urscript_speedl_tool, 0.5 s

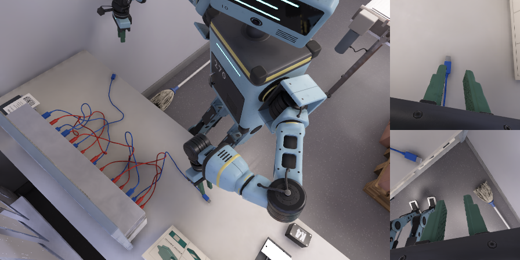R -230 853 978, -8 100 -4, -45 0 89, 27. L 180 900 268, 30 87 -40, -79 -1 -62, 27. Base. Camera 1008, 13 86 50, 99 -15 0

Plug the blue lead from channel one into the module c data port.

speedl(in_tool([0.000, 0.000, 0.000, 0.00, 0.00, 0.00]), a=5) # right
rq_move(193) # right
speedl(in_tool([-0.033, -0.008, 0.073, 0.08, 0.00, -0.14]), a=5) # left
rq_move(193) # left
set_base([0.000, 0.000, 0.000])
